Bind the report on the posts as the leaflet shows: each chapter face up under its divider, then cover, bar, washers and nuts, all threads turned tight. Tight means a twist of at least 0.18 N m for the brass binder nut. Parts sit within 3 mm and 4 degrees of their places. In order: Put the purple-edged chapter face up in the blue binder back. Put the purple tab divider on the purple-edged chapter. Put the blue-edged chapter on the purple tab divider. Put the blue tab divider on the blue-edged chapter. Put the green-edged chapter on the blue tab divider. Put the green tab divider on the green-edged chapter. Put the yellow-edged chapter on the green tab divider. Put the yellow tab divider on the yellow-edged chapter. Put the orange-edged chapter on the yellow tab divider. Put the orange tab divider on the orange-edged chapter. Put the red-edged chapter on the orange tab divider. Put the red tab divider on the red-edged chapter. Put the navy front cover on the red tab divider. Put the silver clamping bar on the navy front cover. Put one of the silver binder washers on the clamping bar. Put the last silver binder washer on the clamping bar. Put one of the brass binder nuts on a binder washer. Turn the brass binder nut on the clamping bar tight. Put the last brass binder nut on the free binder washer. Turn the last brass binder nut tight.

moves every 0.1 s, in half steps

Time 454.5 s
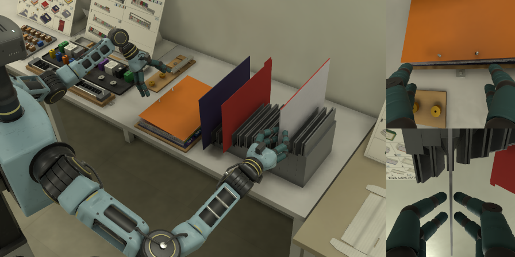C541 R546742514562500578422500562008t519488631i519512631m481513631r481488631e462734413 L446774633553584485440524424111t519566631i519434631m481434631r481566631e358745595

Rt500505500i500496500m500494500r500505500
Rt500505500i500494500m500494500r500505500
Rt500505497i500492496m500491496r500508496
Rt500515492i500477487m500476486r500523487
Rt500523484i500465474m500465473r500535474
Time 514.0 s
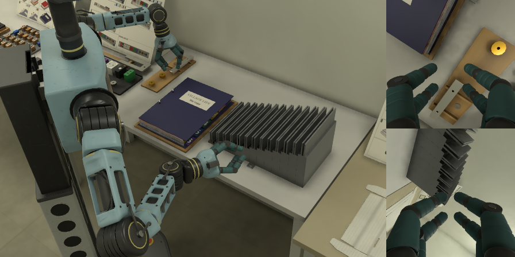C541 R515755512587514548479424561009t519487631i519513631m481513631r481487631e444723417 L460778667516597484403518515040t519528631i519472631m481472631r481528631e380717647

L521502555518542508500
L521502555518542508500
L523504554518544508500
L523504552517544510500
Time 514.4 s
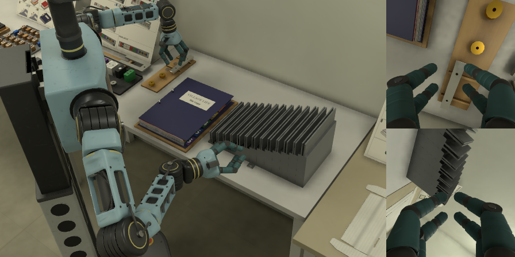C541 R515755512587514548479424561009t519487631i519513631m481513631r481487631e444723417 L464779676508599490409511540040t519528631i519472631m481472631r481528631e389715650

L524504550517544510500
L522504548517542510500
L520504542516538508500
L515502529512526505500
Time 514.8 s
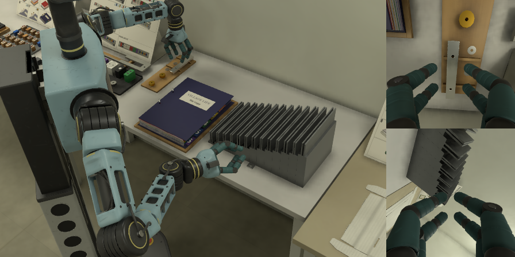C541 R515755512587514548479424561009t519487631i519513631m481513631r481487631e444723417 L467780685500600498420502561040t519528631i519472631m481472631r481528631e399717650

hold
hold
hold
hold
hold
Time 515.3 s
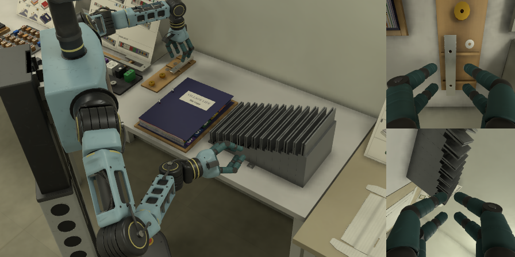C541 R515755512587514548478424561009t519487631i519513631m481513631r481487631e444723417 L468780686500600500423500563040t519528631i519472631m481472631r481528631e401718649

hold
hold
L499498496
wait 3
L500518500t500497499i500504499m500504499r500497499
L501536504502498500500t500490498i500514497m500514497r500486497
L501548504t500496499i500505499m500505499r500495499
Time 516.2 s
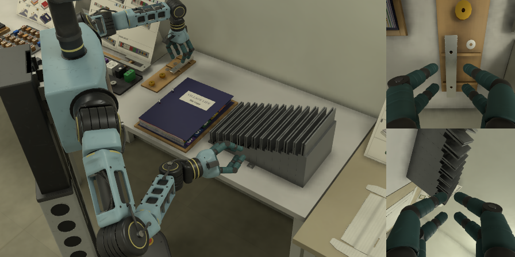C541 R515755512587514548478424561009t519487631i519513631m481513631r481487631e444723417 L468782686500600500423500563033t519525631i519475631m481475630r481525630e402719649

L501544504t500490497i500515496m500515496r500485496
L500538500t500503501i500496501m500496501r500504501
L500530500r500505502
L500520498
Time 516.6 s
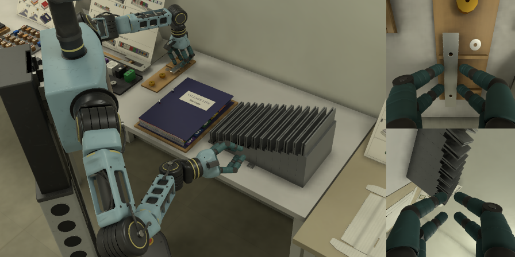C541 R515755512587514548478424561009t519487631i519513631m481513631r481487631e444723417 L469789686500600500422500563026t519522630i519480630m481480630r481520630e404721647

hold
hold
Lt500495500i500504500m500504500r500495500
hold
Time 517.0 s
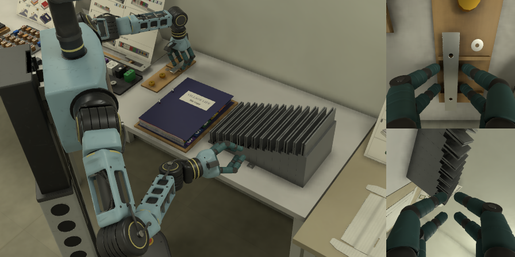C541 R515755512587514548478424561009t519487631i519513631m481513631r481487631e444723417 L469791686500600500422500563030t519523631i519477631m481477631r481523631e405722647

Lt500495500
Lt500495500i500504500m500504500r500495500
Lt500495500i500504500r500495500
Lt500495500m500504500r500495500
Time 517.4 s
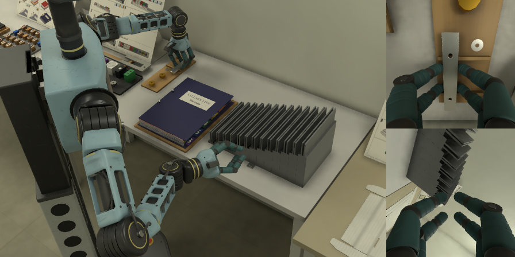C541 R515755512587514548478424561009t519487631i519513631m481513631r481487631e444723417 L469791686500600500422500563020t519517631i519481631m481481631r481518631e404722647

Lt500499500i500501500m500501500r500498500
Lt500490496i500517494m500516494r500484493
Lt500480490i500531484m500531484r500470483
Lt500473485i500540475m500539476r500461474
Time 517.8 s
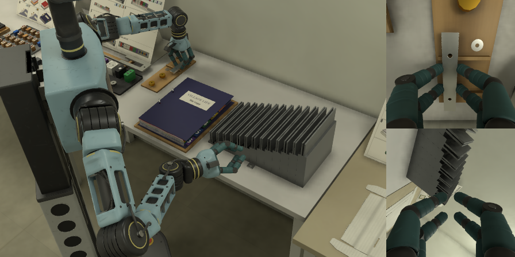C541 R515755512587514548479424561009t519487631i519513631m481513631r481487631e444723417 L469791686500600500422500563015t519515630i519483631m481483630r481515630e405722647

Lm500538476r500463475
L498498499t500476486
hold
Lt500476487r500464476
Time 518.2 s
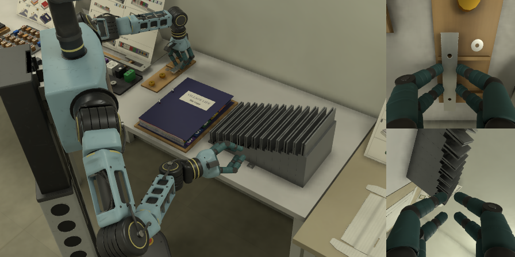C541 R515755512587514548478424561009t519487631i519513631m481513631r481487631e444723417 L469791686500600500422500563015t519514630i519483631m481483630r481514630e404722647

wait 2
L500472498
L499444496
L495422489
L492418475
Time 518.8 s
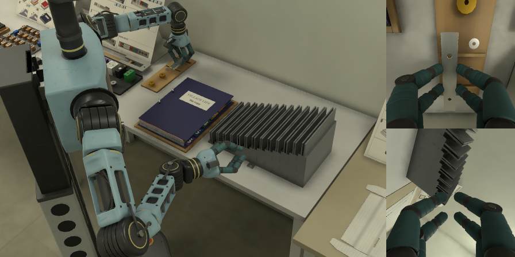C541 R515755512587514548478424561009t519487631i519513631m481513631r481487631e444723417 L469784686500600501422499563015t519514630i519483631m481483630r481514630e402719648

L487438452
L481462428
L477482411
L475490403
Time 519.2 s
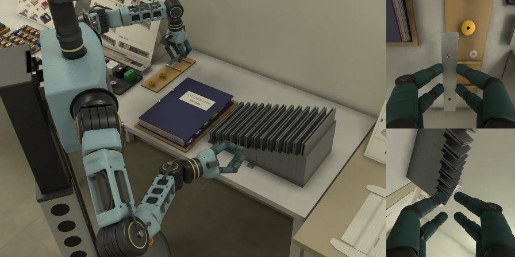C541 R515755512587514548478424561009t519487631i519513631m481513631r481487631e444723417 L467777677500600501422499563015t519514630i519483631m481483630r481514630e394715651

L475494401
L474496399
L475498401
L475498401
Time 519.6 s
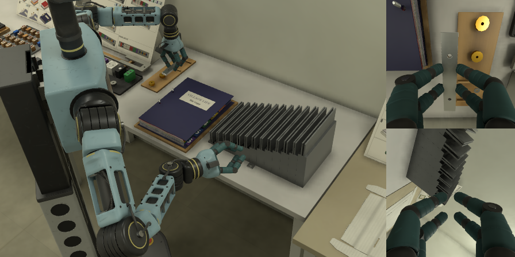C541 R515755512587514548478424561009t519487631i519513631m481513631r481487631e444723417 L463776661500600502422499563015t519514630i519483631m481483630r481514630e387711652

L475496401t500477488i500539474m500538475
L475496401
L475496401
L475498403
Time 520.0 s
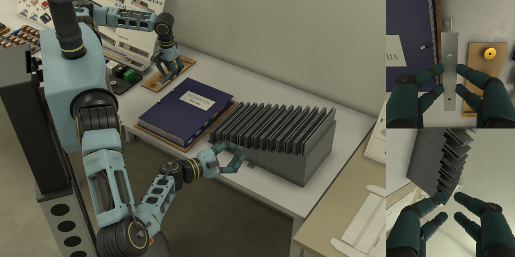C541 R515755512587514548478424561009t519487631i519513631m481513631r481487631e444723417 L459775646500600501422499563015t519514630i519483631m481483630r481514630e384707652

L477498409
L480498423
L487498445
hold
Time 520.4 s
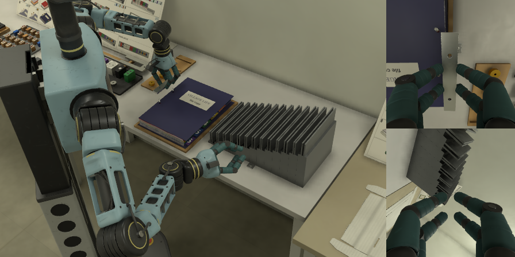C541 R515755512587514548479424561009t519487631i519513631m481513631r481487631e444723417 L456775633500600501422499563015t519514630i519483631m481483630r481514630e383708652

hold
L497498497
hold
hold
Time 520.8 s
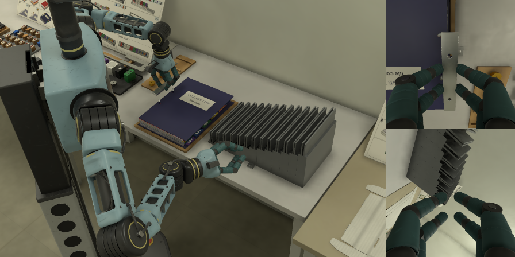C541 R515755512587514548478424561009t519487631i519513631m481513631r481487631e444723417 L455775631500600500422500563015t519514630i519483631m481483630r481514630e383708652

hold
L496502484
L495508470500500498500
L494510456
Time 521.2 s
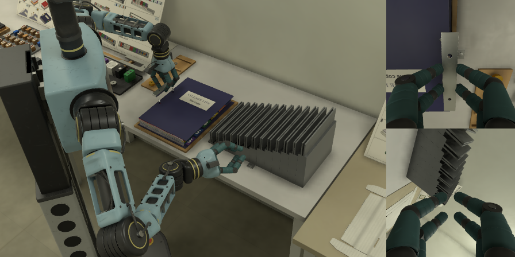C541 R515755512587514548479424561009t519487631i519513631m481513631r481487631e444723417 L455776629500600500422500563015t519514630i519483631m481483630r481514630e383709651

L495510454
L497510468
L498510482
L498510492
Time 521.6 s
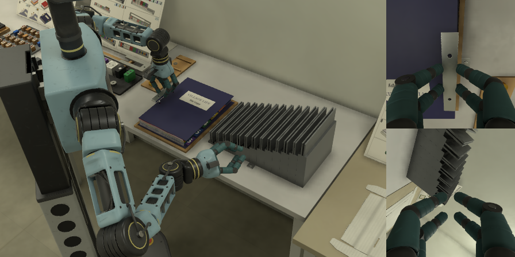C541 R515755512587514548479424561009t519487631i519513631m481513631r481487631e444723417 L455778624501600500422500563015t519514630i519483631m481483630r481514630e383713650

L498510499
L498510499
L498510499
L498512499
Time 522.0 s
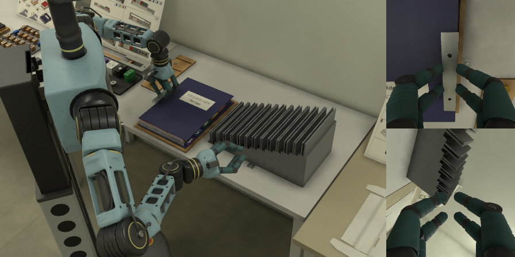C541 R515755512587514548479424561009t519487631i519513631m481513631r481487631e444723417 L455780624501600500422500563015t519514630i519483631m481483630r481514630e383714650

L498512499
L498514500
L498514500
L500514500
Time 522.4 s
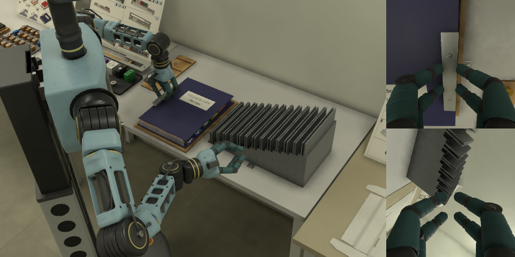C541 R515755512587514548479424561009t519487631i519513631m481513631r481487631e444723417 L455782624501600500422501563015t519514630i519483631m481483630r481514630e383715649

L500512498
L498508499t500478489i500539473m500538474r500464477
hold
hold
hold
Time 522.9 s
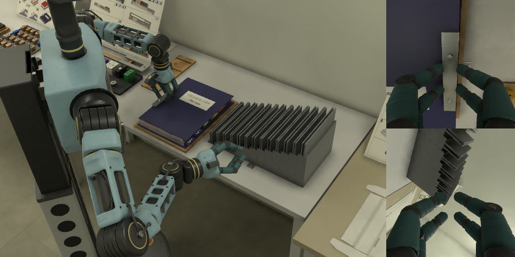C541 R515755512587514548479424561009t519487631i519513631m481513631r481487631e444723417 L455783624501600500422501563015t519515630i519483630m481483630r481515630e383716649

Lt500488495i500522490m500521490r500480491
Lt500499500i500499500m500499500r500499500
Lt500502500i500498500m500498500r500502500
Lt500503500i500496500m500496500r500503500
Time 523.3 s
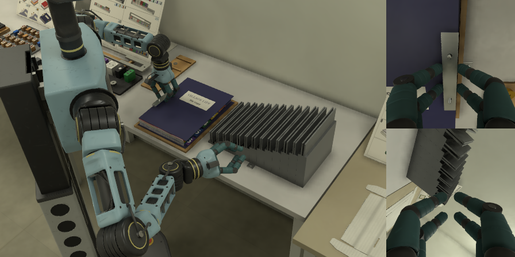C541 R515755512587514548478424561009t519487631i519513631m481513631r481487631e444723417 L455783624501600500422501563019t519517630i519481630m481481630r481517631e383716649

Li500498500m500498500
hold
Li500499500m500499500
hold
L498488500i500498500
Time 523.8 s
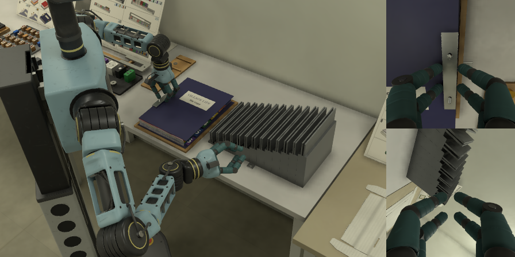C541 R515755512587514548478424561009t519487631i519513631m481513631r481487631e444723417 L455783624501600500422501563022t519518630i519480630m481480630r481518631e383716649

L498466500m500499500
L499452515t500501500i500499500m500500501r500502499
L499452541t500502501i500500501r500503500
L498462570t500503501i500500501m500499501
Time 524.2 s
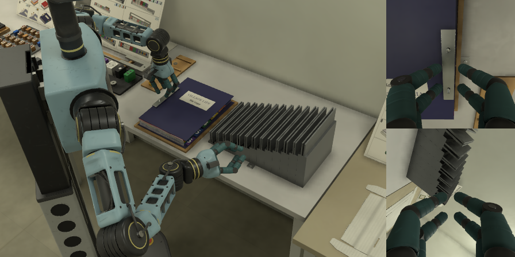C541 R515755512587514548478424561009t519487631i519513631m481513631r481487631e444723417 L455778626501600500422501563024t519519630i519479630m481479631r481520630e383711651

L499472591
L500480595
L500484586t500501500
L499488566i500499500
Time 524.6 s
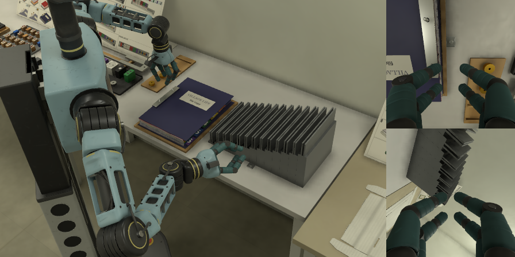C541 R515755512587514548478424561009t519487631i519513631m481513631r481487631e444723417 L455774641501600500422501563026t519521631i519479631m481479631r481521631e381701653

Lr500501500
hold
L499498504
hold
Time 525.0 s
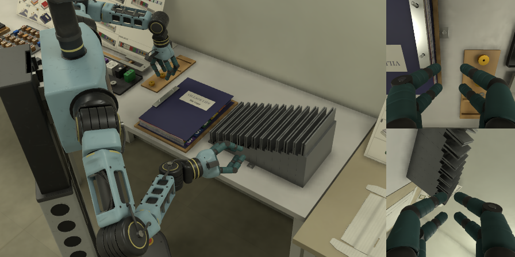C541 R515755512587514548478424561009t519487631i519513631m481513631r481487631e444723417 L455773645501600500422501563028t519522631i519478631m481479631r481522631e380702653

hold
Lm500499500
Lt500507502i500494502m500493502r500506502
Lt500521504i500480504m500479504r500521504
Lt500534502i500465502m500465502r500535502
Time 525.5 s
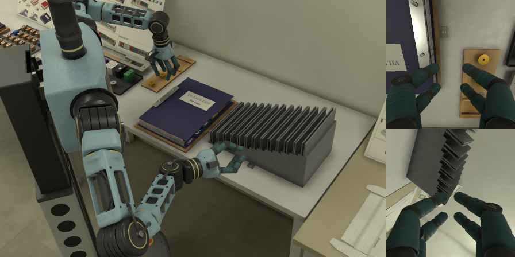C541 R515755512587514548478424561009t519487631i519513631m481513631r481487631e444723417 L455773646501600500422500563041t519529633i519472633m481472633r481528633e380702653

Lt500534498i500462498m500462498r500537498
Lt500525496m500472496r500528496
hold
hold
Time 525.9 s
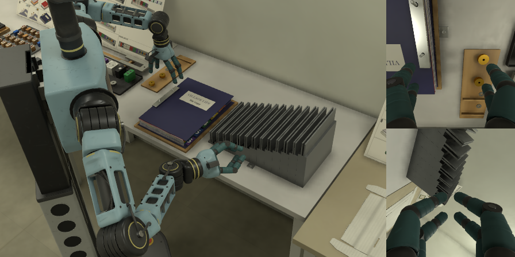C541 R515755512587514548478424561009t519487631i519513631m481513631r481487631e444723417 L455773646501600500422500563111t519564631i519437632m481436632r481563631e380702653

hold
L498500525t500495500i500505500m500505500r500494500
L499502556t500488500i500512500m500512500r500487500
L499504593t500488500
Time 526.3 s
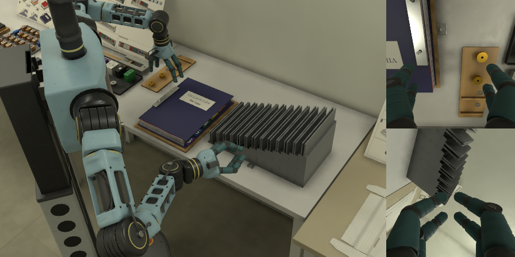C541 R515755512587514548478424561009t519487631i519513631m481513631r481487631e444723417 L455773649501600500422501563104t519560631i519439632m481439632r481560631e380702652

L500506615t500489500i500511500m500511500r500488500
L499510626500498500500t500489500i500511500m500511500r500488500e523484509
L500518621t500488494i500511497m500511498r500488494e526508504
L500530603t500489489i500511492m500511493r500488489e526536498
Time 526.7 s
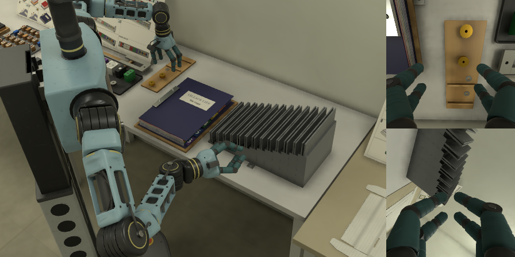C541 R515755512587514548478424561009t519487631i519513631m481513631r481487631e444723417 L455775668500600499422501562076t519545630i519453631m481452631r481546631e383701653

L499544582t500483483i500513486m500512487r500483483
L501556564t500486485i500515483m500516483r500486485
L500562553t500489489i500513486m500513485r500489488
L500562545t500492494i500510490m500510489r500492492
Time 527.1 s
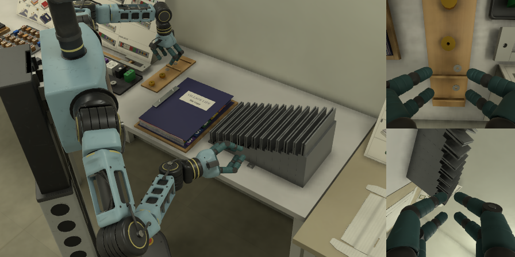C541 R515755512587514548479424561009t519487631i519513631m481513631r481487631e444723417 L456783681500600499422501562041t519527612i519470615m481469616r481529614e387710652

L501556539t500494497i500509494m500508493r500492495
L500538525t500498498m500507496r500498497
Lt500498499i500502498m500503498r500497499
Li500502499m500503499r500498500
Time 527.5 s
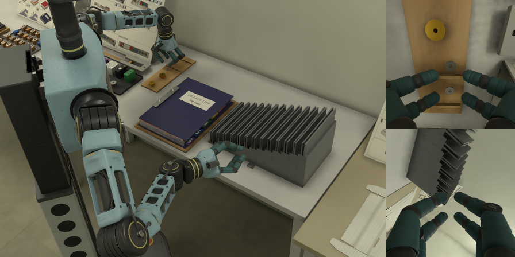C541 R515755512587514548479424561009t519487631i519513631m481513631r481487631e444723417 L456791686500600499422501562029t519523609i519477610m481477609r481523609e391716650

Lt500498499i500503498m500502499r500497499
L500500498t500499500i500501500m500501500r500499500
Li500501500m500501500
hold
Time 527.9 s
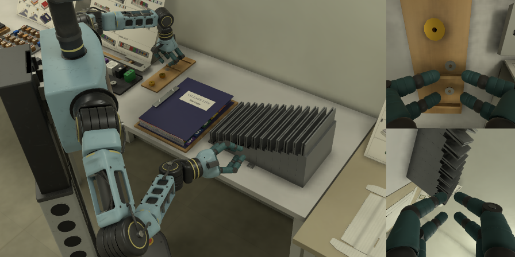C541 R515755512587514548479424561009t519487631i519513631m481513631r481487631e444723417 L456791686500600500422501562026t519521609i519479609m481479609r481521609e391716650

hold
L500516498
L500532498500500502500
L500538498
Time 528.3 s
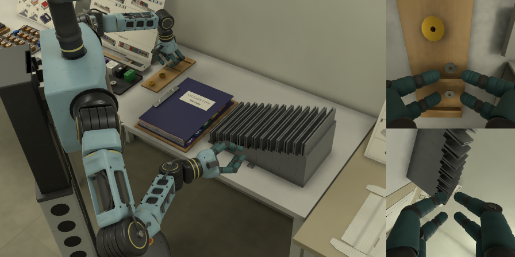C541 R515755512587514548478424561009t519487631i519513631m481513631r481487631e444723417 L456794686500600500422500562026t519521609i519479609m481479609r481521609e392718649

L500532498
L498520499
hold
hold
